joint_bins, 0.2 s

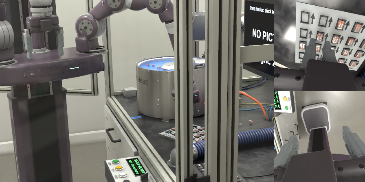R joints -19 -2 9 117 0 55 19, 337 -93 402, 0 0 -100, 0 -100 0, 94. L joints 46 50 30 84 0 16 58, 335 473 62, 0 0 -100, 97 25 0, 18. Torso joints 777. Base. Camera 1789 -535 673, -85 46 -27, 48 88 -4

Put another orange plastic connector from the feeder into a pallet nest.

128 128 128 128 128 128 128 255 130 107 126 142 131 138 121 59 128 128 128 128
